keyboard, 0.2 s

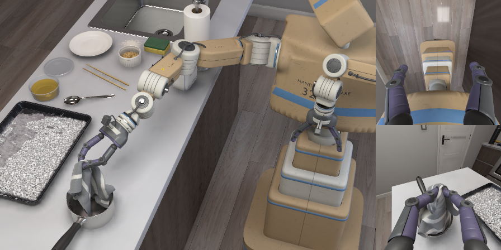R -316 1123 974, -68 34 -65, -69 0 73, 0, tips 0 -5 146, 0 11 147. L 387 1261 1169, 0 100 0, -95 0 32, 126, tips 0 75 146, 0 -74 147. Camera 2239, -2 71 71, 100 2 0

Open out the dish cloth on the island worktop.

R> r18 L> r19 s1
